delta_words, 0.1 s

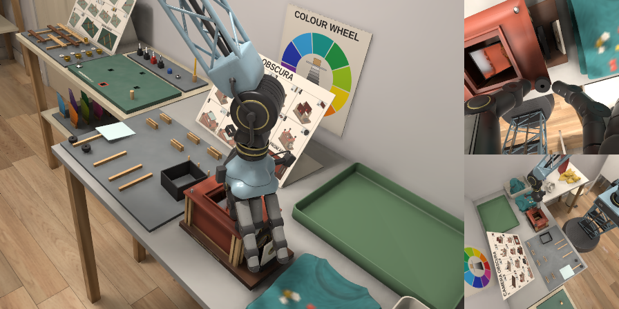R 79 619 618, 0 100 -1, 39 -1 -92, 32, tips 0 -28 176, 30 123 159, 0 27 178, -30 122 159. Camera 768, 6 59 81, 100 -10 0

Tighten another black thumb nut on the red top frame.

R left 1 ccw 25 open 1t500500500i500502498m500500500r500501499
